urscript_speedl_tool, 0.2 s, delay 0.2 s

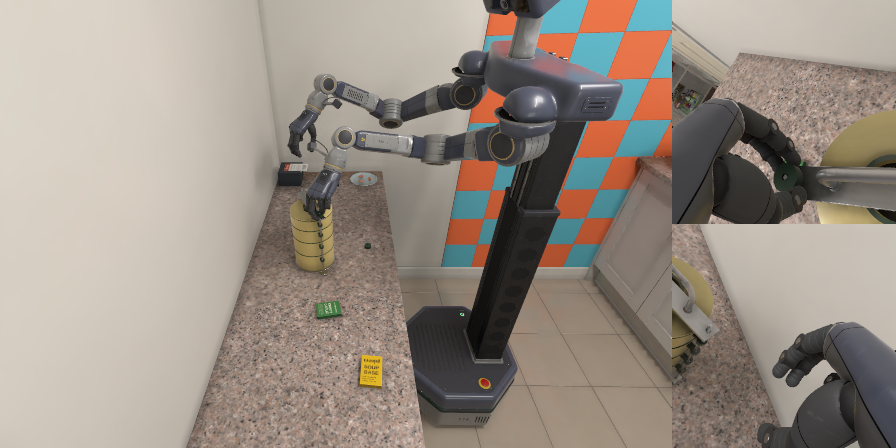R -127 528 1186, 0 100 0, -79 0 -62, 42, tips 15 19 125, 24 75 125, 6 75 125, -10 40 66, -21 39 60. L -71 614 913, -1 100 0, 59 1 81, 17, tips 16 -30 124, 24 -60 125, 7 -63 126, -10 -43 56, -22 -42 51. Base. Camera 872, -2 58 81, 100 3 0

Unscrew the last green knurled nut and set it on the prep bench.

speedl(in_tool([0.000, 0.000, 0.000, 0.00, 0.00, 0.00]), a=5) # right
rq_move(145) # right
set_thumb([0.000, 0.000, 0.000]) # right
set_index([0.000, 0.000, 0.000]) # right
set_middle([0.000, 0.000, 0.000]) # right
set_ring([0.000, 0.000, 0.000]) # right
set_little([0.000, 0.000, 0.000]) # right
speedl(in_tool([0.000, -0.003, -0.001, 0.02, 0.01, -0.69]), a=5) # left
rq_move(250) # left
set_thumb([0.000, 0.000, 0.000]) # left
set_index([0.000, 0.000, 0.000]) # left
set_middle([0.000, 0.000, 0.000]) # left
set_ring([0.000, 0.000, 0.000]) # left
set_little([0.000, 0.000, 0.000]) # left
set_base([0.000, 0.000, 0.00])
